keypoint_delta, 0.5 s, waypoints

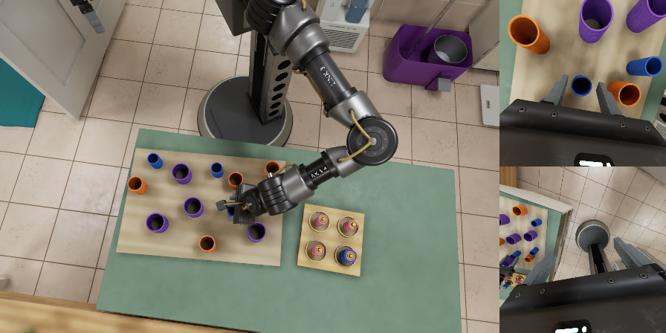R -363 673 591, 0 100 0, -41 0 91, 110. L -24 1022 165, -39 92 3, 8 0 100, 54. Camera 1101, 3 96 28, 100 -3 0

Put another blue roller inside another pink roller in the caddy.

R499500499500501501500501501 L500533499501500505500500496
